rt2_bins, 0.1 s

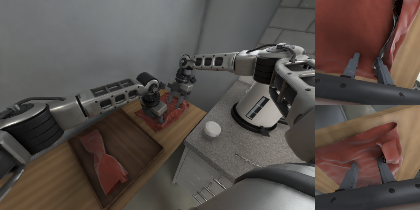R 489 -273 17, -19 34 -92, -92 -40 4, 43. L 429 -154 16, 2 -16 -99, -92 -40 5, 37. Base. Head -22 45. Camera 115 -30 443, 66 -27 -71, -37 -93 0

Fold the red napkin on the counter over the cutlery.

0 127 128 127 128 128 128 144 127 128 129 128 128 128 161 128 128 128 128 128
